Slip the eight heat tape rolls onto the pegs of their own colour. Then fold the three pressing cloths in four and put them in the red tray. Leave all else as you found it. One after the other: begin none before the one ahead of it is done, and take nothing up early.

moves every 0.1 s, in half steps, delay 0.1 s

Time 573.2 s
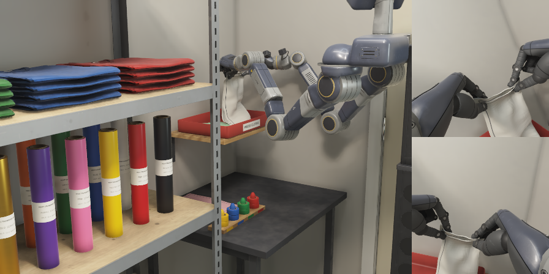C513 R535553799421562495447437556000t516538625i526547625m505547625r490543556l478542551e626598754 L519554782483573566552563443000t515461625i523450626m507449625r490457556l478458551e562588681

R485522515 L485522513
R485524515498502500500 L487522513
R487524513 L487522513
R487522513 L485522513500500500500
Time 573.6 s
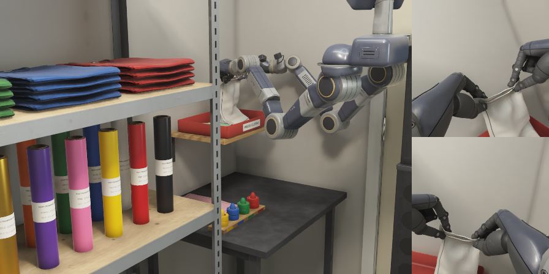C513 R531558803422562494446438557000t516538625i526547625m505547625r490543556l478542551e626599754 L516559786483574565553562442000t515461625i523450626m507449625r490457556l478458551e562587681

R487522515 L483524513
R485524515500500498500 L483524513
R487526513500500500500 L485524513
R487526511 L485522513
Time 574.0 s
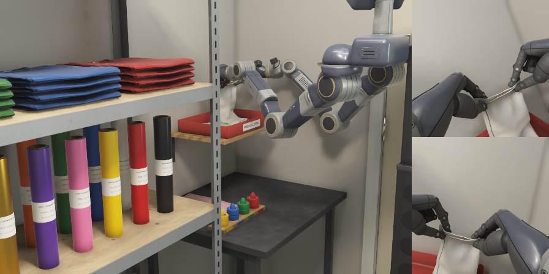C513 R528564807422563494446439558000t516538625i526547625m505547625r490543556l478542551e626599754 L512565790484574565553562442000t515461625i523450626m507449625r490457556l478458551e562586681

R489528511502500502500 L485524511
R489526509 L485526509502500502500
R489528509502500502500 L489528509
R489528509504500502500 L491528509502500502500
